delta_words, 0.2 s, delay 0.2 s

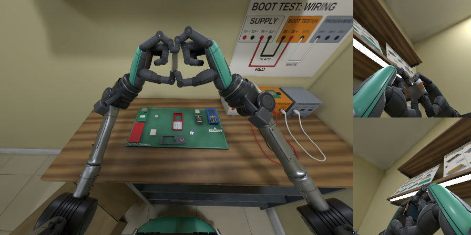R -10 103 274, -98 11 19, -5 -96 29, 21, tips 17 21 107, 17 70 108, 6 43 68, -10 41 61, -22 40 55. L 3 106 291, 99 -6 -9, 4 96 -27, 20, tips 16 -21 107, 18 -67 108, 6 -44 69, -10 -41 61, -21 -40 55. Base. Head 0 36. Camera 453, 0 72 70, 100 0 0

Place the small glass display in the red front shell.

R right 35 near 5 open 5t499497500i499504500m500500505r500500502l500500502 L left 12 down 5 away 4 tipleft 1 close 4t500499499i501504499m500500500r500500500l500500500
